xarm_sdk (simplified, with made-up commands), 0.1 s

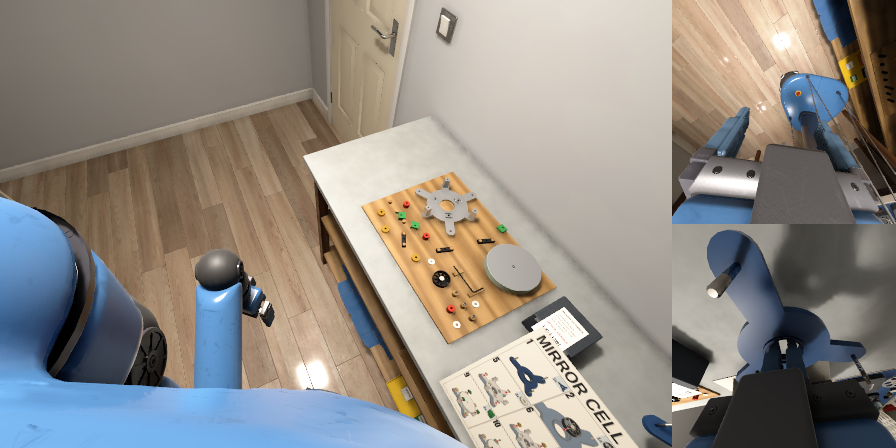R 291 -700 105, -16 24 -96, -84 -54 0, 11. L 264 286 156, 0 0 -100, 0 -100 0, 94. Base. Camera 99 19 881, 53 17 -83, 31 -95 0
right.set_servo_cartesian([291.0, -700.3, 104.9, -179.9, 16.8, -57.1])
right.set_gripper_position(99)
left.set_servo_cartesian([264.4, 285.6, 155.9, -179.8, 0.0, 0.0])
left.set_gripper_position(850)
base.move(0.0, 0.0, 0.0)

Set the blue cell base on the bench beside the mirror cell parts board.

right.set_servo_cartesian([294.0, -705.9, 120.5, -179.9, 16.8, -57.1])
right.set_gripper_position(235)
left.set_servo_cartesian([263.8, 287.1, 155.4, -179.9, 0.0, 0.0])
base.move(0.1, 0.0, 0.0)
